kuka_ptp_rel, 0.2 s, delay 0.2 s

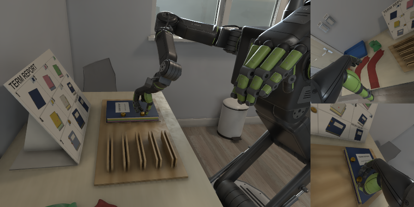R joints 103 32 -121 110 -114 91 -40, 472 -205 54, 1 0 -100, 52 -86 0, 19, tips 15 29 124, 24 66 125, 6 59 122, -9 40 64, -21 39 56. L joints 88 60 -42 112 77 -108 42, 443 299 341, 0 0 -100, -100 0 0, 96, tips 15 12 123, 21 -106 124, 4 -106 125, -13 -107 122, -28 -104 102. Torso joints 331. Base. Camera 760 539 466, -38 -82 -43, -92 39 6

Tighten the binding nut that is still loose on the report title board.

R: PTP_REL {A1 -0.09, A2 -0.04, A3 -0.03, A4 0.06, A5 -0.09, A6 0.00, A7 0.15}
R: GRIP(27.2)
R: SET_thumb({thumb_x -0.3, thumb_y 1.6, thumb_z -0.2})
R: SET_index({index_x 0.1, index_y -1.1, index_z 0.2})
R: SET_middle({middle_x -0.5, middle_y -5.3, middle_z -1.0})
R: SET_little({little_x -0.2, little_y 0.0, little_z 1.2})
L: PTP_REL {A1 -0.01, A2 0.07, A3 0.04, A4 0.08, A5 0.05, A6 0.00, A7 0.03}
